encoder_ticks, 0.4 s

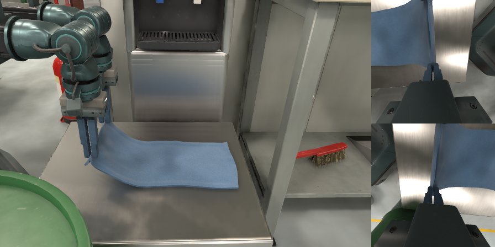R joints 52 3 6 0 -92 -97, 299 -487 524, -2 2 -100, 70 -71 -3, 5. L joints -57 125 132 0 -90 -77, 403 -384 524, 0 0 -100, -71 71 0, 5. Torso joints 274. Camera 56 -971 909, 64 57 -52, 68 -74 3
2636,3,6,2046,1006,950,5,1395,125,132,2048,1023,1167,5,274

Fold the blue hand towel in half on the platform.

2636,3,6,2046,1006,949,5,1395,125,131,2048,1023,1167,5,278
